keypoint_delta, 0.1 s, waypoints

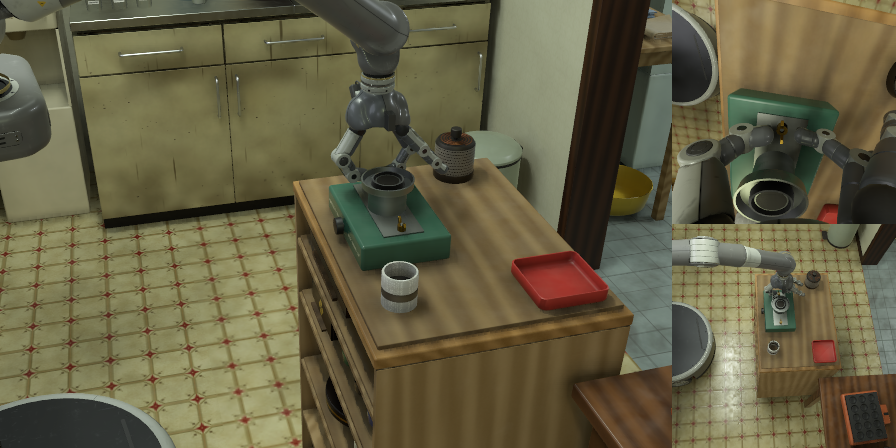R 71 723 1381, 0 100 0, 93 0 36, 24, tips 0 -25 158, 30 125 157, 0 23 160, -30 123 159. Camera 803, 0 51 86, 100 0 0

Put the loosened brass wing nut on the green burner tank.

R500503500509499505490499497t500505500i500501499m500495500r500502499
